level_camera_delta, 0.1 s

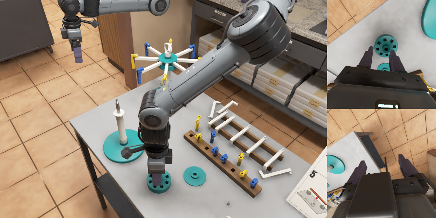R -371 570 961, -9 100 -4, -39 0 92, 94. L -23 718 464, 0 100 0, 1 0 100, 46. Base. Camera 1594, 0 68 73, 100 0 0

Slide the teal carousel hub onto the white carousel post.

R500500500 L504504515500509500500 B500500500
